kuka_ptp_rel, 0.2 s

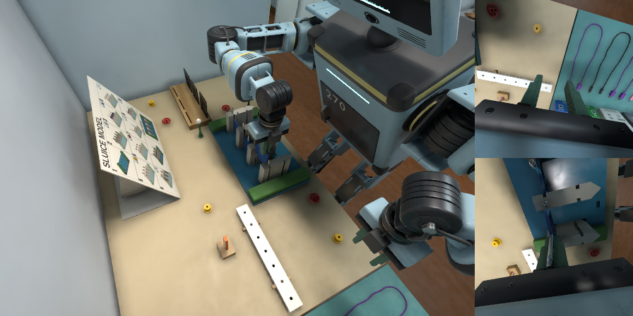R joints 115 19 -87 115 -90 92 6, 384 -23 155, 1 1 -100, -100 1 -1, 3. L joints 123 78 -79 128 102 -103 51, 365 356 233, 0 0 -100, 1 100 0, 41. Torso joints 417. Base. Camera 690 380 757, -28 -54 -79, -90 44 1

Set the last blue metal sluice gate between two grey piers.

R: PTP_REL {A1 -2.19, A2 0.21, A3 -1.96, A4 -0.05, A5 -3.01, A6 -1.56, A7 -0.28}
R: GRIP(0.0)
